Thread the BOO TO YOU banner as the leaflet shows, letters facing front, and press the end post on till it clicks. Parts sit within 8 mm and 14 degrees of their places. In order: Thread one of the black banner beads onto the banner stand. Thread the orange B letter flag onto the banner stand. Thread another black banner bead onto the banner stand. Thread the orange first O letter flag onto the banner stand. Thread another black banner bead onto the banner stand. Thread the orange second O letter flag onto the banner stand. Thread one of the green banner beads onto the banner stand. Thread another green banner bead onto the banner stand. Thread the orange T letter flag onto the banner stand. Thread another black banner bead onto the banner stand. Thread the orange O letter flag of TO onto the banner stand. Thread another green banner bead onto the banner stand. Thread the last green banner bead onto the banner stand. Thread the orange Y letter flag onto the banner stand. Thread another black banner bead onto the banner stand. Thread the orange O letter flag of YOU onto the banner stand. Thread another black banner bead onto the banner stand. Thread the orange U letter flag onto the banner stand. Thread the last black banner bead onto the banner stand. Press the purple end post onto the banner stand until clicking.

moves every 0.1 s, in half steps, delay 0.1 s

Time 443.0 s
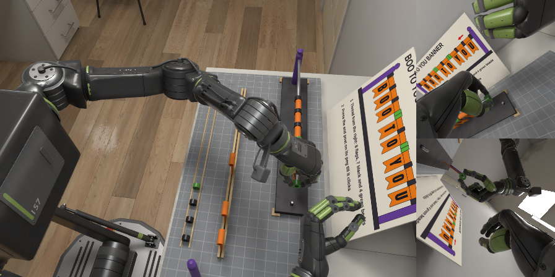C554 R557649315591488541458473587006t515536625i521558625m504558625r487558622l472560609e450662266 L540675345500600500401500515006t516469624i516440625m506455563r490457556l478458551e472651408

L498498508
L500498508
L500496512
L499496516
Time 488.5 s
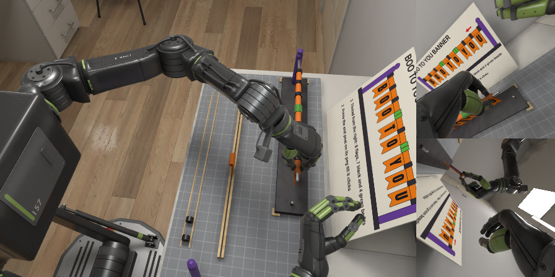C554 R557649315591488541458473587006t515536624i521558625m504558625r487558622l472560609e450662266 L542676356500600500401500515000t516464624i517446624m506455563r489457555l478458552e470642419

hold
hold
hold
hold
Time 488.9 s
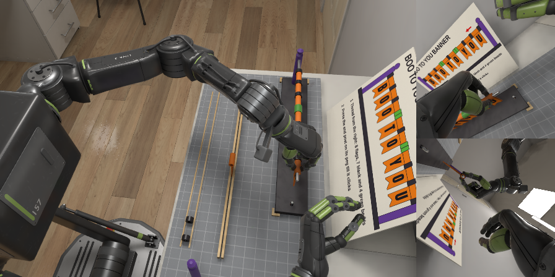C554 R557649315591488541458473587006t515536624i521558625m504558625r487558622l472560609e450662266 L542676356500600500401500515000t516464624i517446624m506455563r489457555l478458551e470642419

hold
hold
hold
hold
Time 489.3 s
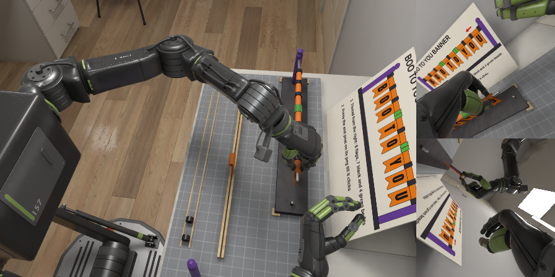C554 R557649315591488541458473587006t515536624i521558625m504558625r487558622l472560609e450662266 L542676356500600500401500515000t516464624i517446624m506455563r489457555l478458551e470642419

hold
hold
hold
hold
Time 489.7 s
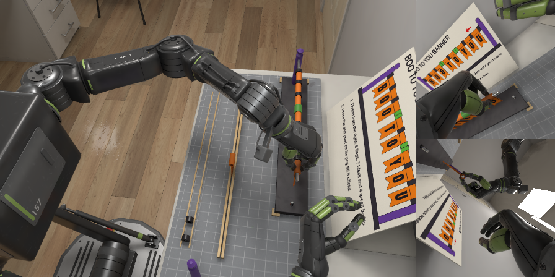C554 R557649315591488541458473587006t515536624i521558625m504558625r487558622l472560609e450662266 L542676356500600500401500515000t516464624i517446624m506455563r489457555l478458551e470642419

hold
Lt501494498i500505498
Lt500499500i500501500
Lt500502500i500498500
